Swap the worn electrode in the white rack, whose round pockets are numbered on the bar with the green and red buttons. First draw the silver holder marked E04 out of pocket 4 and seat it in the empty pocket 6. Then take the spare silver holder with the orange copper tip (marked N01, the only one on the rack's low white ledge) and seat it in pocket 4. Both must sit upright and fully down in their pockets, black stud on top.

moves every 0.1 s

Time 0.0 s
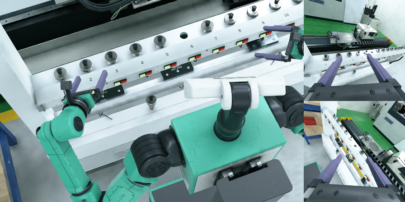C566 R574799435431557544533470590080e626817360 L442793402513546588594466504080e453817304

R500500499 L500499499
R498501500
R494502502500501500500
R487504506499502500500
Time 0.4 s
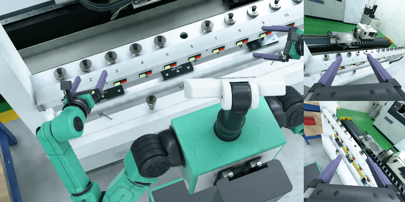C566 R572800436431557545534470589080e625817360 L442793402513546588594466504080e453817304

R479508509498503500500
R471512512498504500500 L500500500
R463515515498505500500
R459516517497506500500
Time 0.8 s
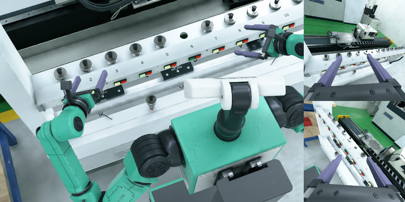C566 R557806442434559547539474588080e628815365 L442793402513546588594466504080e453817304

R458516516496507500500
R457516515496507500500
R456516515496507500500e504480549
R459515514496507500500e492487551
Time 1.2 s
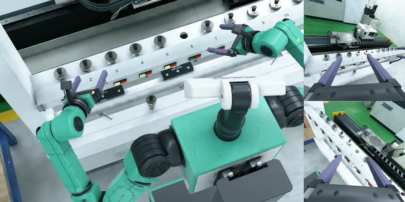C566 R538814448440563549548479585080e631807384 L442793403513546588594466504080e453817304

R461515513495508500500e476504546
R460515512495508500500e460519540
R457514511494508499500
R456514511493509499500
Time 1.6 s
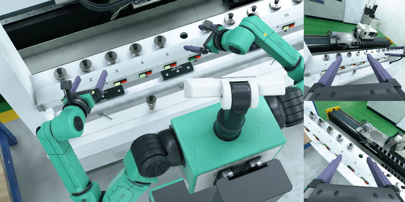C566 R519821454448569550558486580080e615812402 L442793403513546588594466504080e453817304

R455514510493509498500
R455515509493509498500
R455515508493510498500
R455514507492511498500e448493518
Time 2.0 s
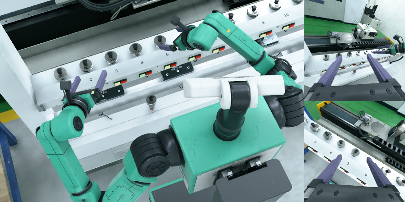C566 R499828458458577549569492572080e590816411 L442793403513546588594466504080e453817304

R455514506491511498500e452480521
R456514506491511497500e454473519
R457513505491511497500e452469515
R460512504491510498500e454468509
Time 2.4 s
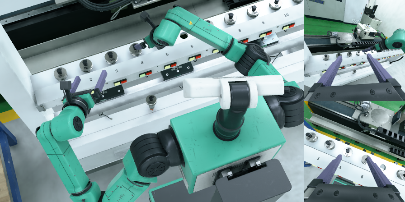C566 R479835460471585543580497560080e568805419 L442793403513546588594466504080e453817304

R466509503492509498500e459468503
R475506501494507499500e466474499
R484503500497504500500e477483497
R492501500498502500500e487490497
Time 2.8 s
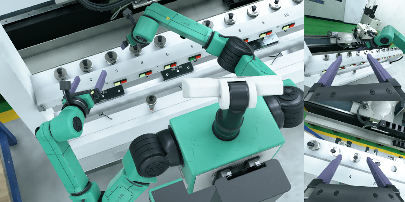C566 R469838461477589539585499552080e553794418 L442793402513546588594466504080e453817304

R498500499
hold
hold
hold
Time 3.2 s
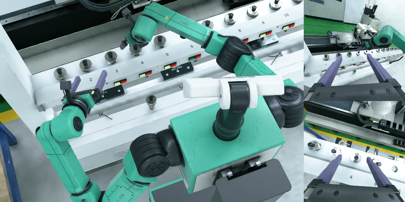C566 R468838461477589538585500552080e552793418 L442793403513546588594466504080e453817304

hold
hold
R502498499
R503498498
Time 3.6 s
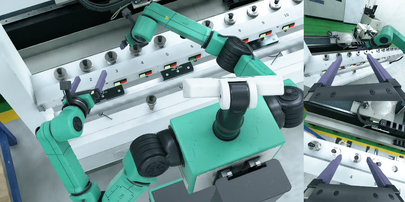C566 R468838461477589538585500552080e552793418 L442793402513546588594466504080e453817304

hold
hold
hold
hold
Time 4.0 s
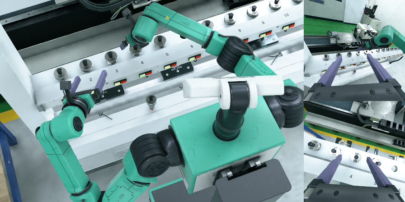C566 R469838461477589538585500552080e552793418 L442793402513546588594466504080e453817304

hold
hold
R502503501
R502508503500500500491
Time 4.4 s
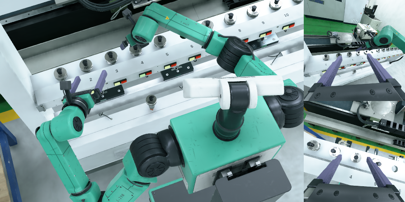C566 R469839461477589538585500552080e552793418 L442793402513546588594466504080e453817304

R503516505
R503521506500501501487
R503520505
R502517502501500500497e500500499
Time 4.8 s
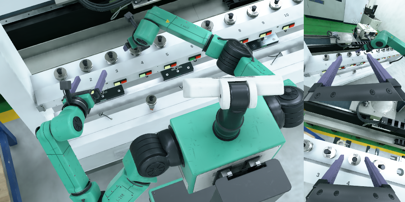C566 R469848464477589538586500551064e552795417 L442793403513546588594466504080e453817304

R502515500
R502514500
R502513499
R501510499
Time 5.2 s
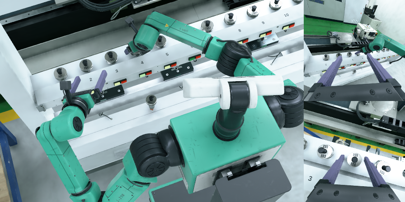C566 R469854464477589539586499551064e552796417 L442793402513546588594466504080e453817304

R501505499
R501500499500500501503
hold
R502499499500500500460
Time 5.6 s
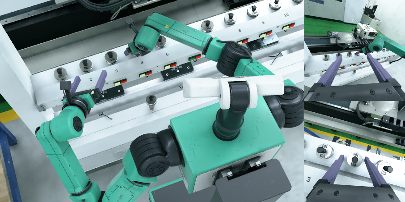C566 R469855464477589539586500551067e552797416 L442793402513546588594466504080e453817304

R502499499500500500460
R501499500500500500460
R501499500500500500460
R501499499500500500490
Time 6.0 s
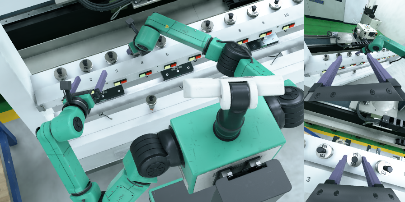C566 R469855464477589539586500551047e552797416 L442793402513546588594466504080e453817304

R501499499500500500490
R501499499500500500490
hold
hold
